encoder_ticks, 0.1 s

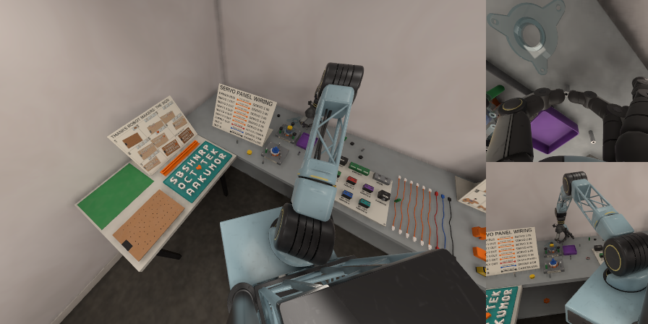R joints 33 62 -4 67 5 51 60, 753 -490 31, 0 0 -100, -14 -99 0, 4, tips 0 -16 158, 30 118 163, 0 12 160, -30 117 163. Torso joints 502. Base. Camera 9 186 871, 54 -13 -83, -24 -97 0
2424,2758,2001,2807,2100,2624,2730,4,0,-16,158,30,118,163,0,12,160,-30,117,163,502,0,0,2048

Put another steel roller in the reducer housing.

2423,2743,2000,2819,2100,2627,2729,0,0,-10,154,30,110,169,0,2,155,-30,109,169,502,0,0,2048
